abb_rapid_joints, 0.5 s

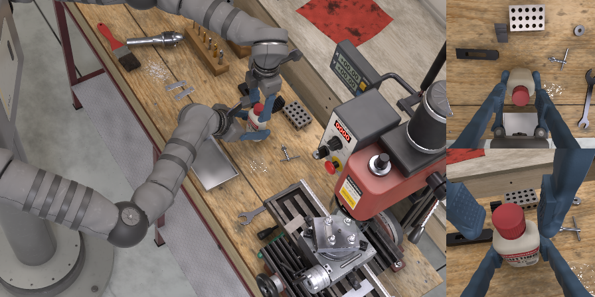R joints 71 22 -88 87 -163 57 -141, 707 29 44, 69 35 -63, 48 -88 3, 51. L joints 94 -2 -97 33 -116 106 -159, 703 30 131, 3 -2 -100, 35 -94 3, 50. Camera 454 -928 1543, 9 51 -86, 100 -5 8
T_ROB_R: MoveAbsJ [71.1,21.8,-87.6,87.1,-162.5,56.6,-141.3], vmax, fine, tool0;
T_ROB_R: g_MoveTo 51.4;
T_ROB_L: MoveAbsJ [94.0,-1.8,-96.6,33.1,-116.0,106.4,-158.7], vmax, fine, tool0;
T_ROB_L: g_MoveTo 49.7;

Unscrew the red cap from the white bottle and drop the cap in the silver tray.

T_ROB_R: g_MoveTo 43.9;
T_ROB_L: MoveAbsJ [94.0,-1.8,-96.6,33.1,-116.0,106.3,-158.6], vmax, fine, tool0;
T_ROB_L: g_MoveTo 16.7;
